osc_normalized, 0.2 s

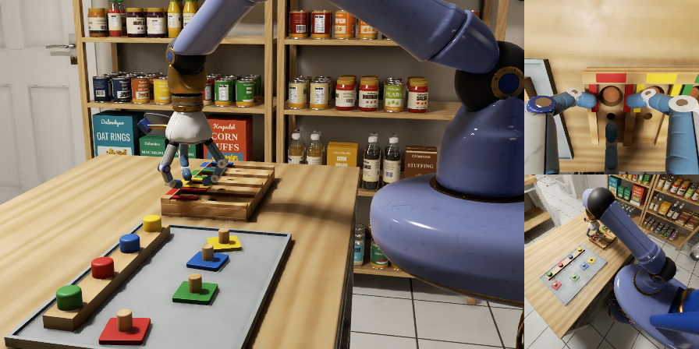R 582 -122 55, 0 0 -100, -50 -87 0, 46, tips 0 -31 132, 27 15 132, -27 15 132. Base. Camera 227 916 384, 19 -94 -27, -98 -20 0

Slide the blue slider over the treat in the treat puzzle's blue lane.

[0.000, 0.001, 0.130, 0.000, 0.000, 0.000, 0.35, 0.000, 0.000, 0.000, 0.000, 0.000, 0.000, 0.000, 0.000, 0.000, 0.000, 0.000, 0.000]
